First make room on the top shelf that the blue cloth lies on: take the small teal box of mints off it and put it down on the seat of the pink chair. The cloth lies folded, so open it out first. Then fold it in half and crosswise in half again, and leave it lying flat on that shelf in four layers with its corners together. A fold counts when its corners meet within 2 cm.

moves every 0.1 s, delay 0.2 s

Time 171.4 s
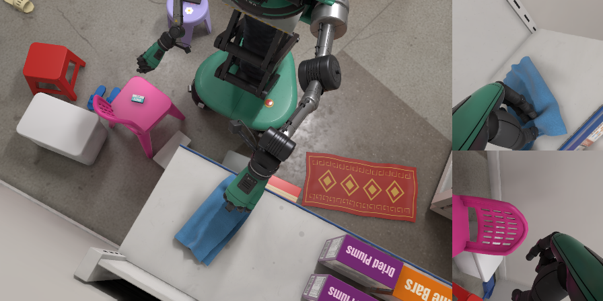C573 R421901466423561518477500403034t515513625i515580626m507543574r490540566l479539560e468816547 L513757297500600495566504575009t514467625i524444627m507443626r490460566l479461560e570751378

L501501499t501496499i499503499m500506500
Lm499507499
Lm499508499
Lt502483495i498508497m499507496r500500499l500500499
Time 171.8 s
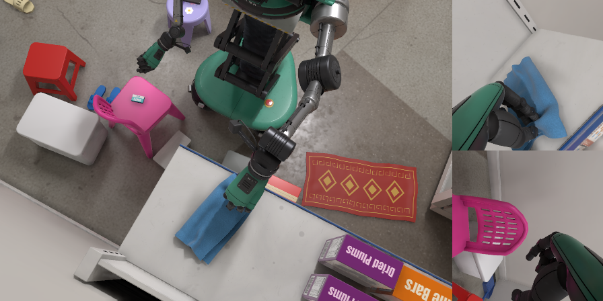C573 R421901466423561518477500403034t515513625i515580626m507543574r490540566l479539560e468816547 L513757297500600495566504575005t514467626i525448626m507446627r490460566l479461560e570751378

Lt504470489i496514494m499512492r500500497l500500497
Lt506459481i494520491m498516488l501500497
Lm497517489r500500497
Lr500500497l501499497
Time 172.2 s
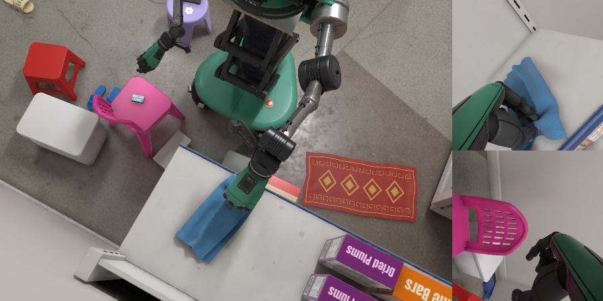C573 R421901466423561518477500403034t515513625i515580626m507543574r490540566l479539560e468816547 L513757297500600495566504575002t514465625i524449626m509448626r490460564l478461558e570751378

hold
Lr500500497
L500500499r500499497l500500498
L499496498499500501500l500500498
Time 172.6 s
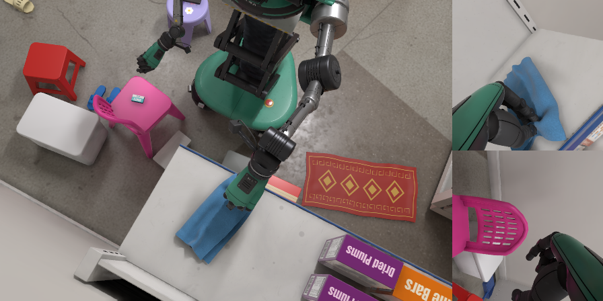C573 R421901466423561518477500403034t515513625i515580626m507543574r490540566l479539560e468816547 L513757297500600495566504575000t513464625i524450625m507448626r490460560l479460555e570751378

L497490496496499502500r500499497l500500498
L496487495495499503500m498518489l500499498
L495486496495500502500r500499498
L497490498496500501500
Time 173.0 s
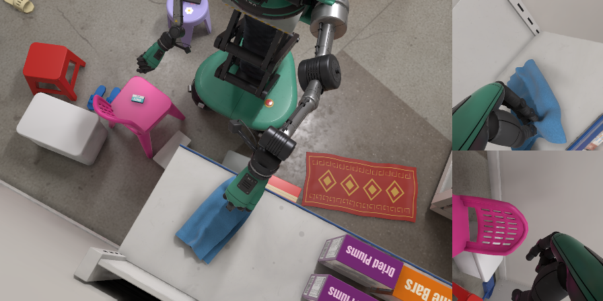C573 R421901466423561518477500403034t515513625i515580626m507543574r490540566l479539560e468816547 L512754296498600491565508576000t513464625i524450625m507448626r490459557l479460552e570750378

L499496499r499499499l500499499
Lr499499499
L500500500500500501500
Lr500499500
